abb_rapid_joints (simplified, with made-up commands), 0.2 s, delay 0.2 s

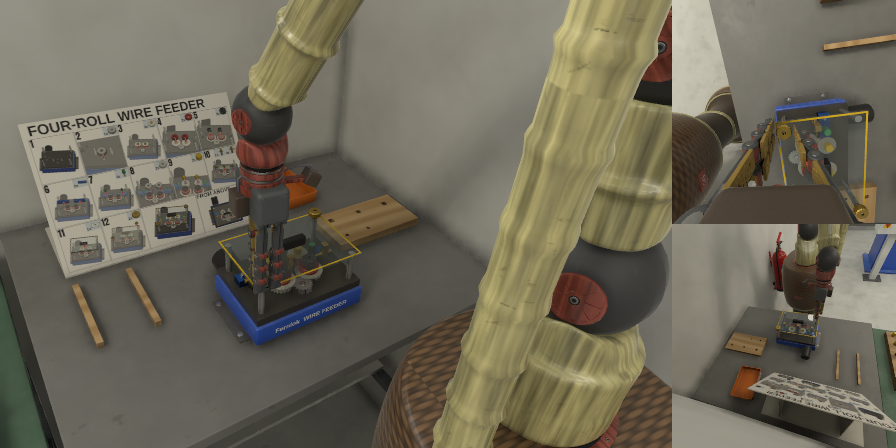R joints -25 4 40 106 0 30 -67, 437 194 152, 0 0 -100, 100 4 0, 31. Torso joints 281. Base. Camera -198 441 726, 71 -42 -57, -46 -88 8
MoveAbsJ [-25.3,4.1,39.8,105.7,0.2,30.2,-66.9], v10, fine, tool0;
g_MoveTo 31.1;
Set_torso [281.0];
Set_base [0.0,0.0,0.0];

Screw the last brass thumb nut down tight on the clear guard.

MoveAbsJ [-25.2,4.0,39.9,105.8,0.3,29.9,-117.2], v10, fine, tool0;
Set_base [-0.1,-0.1,0.0];
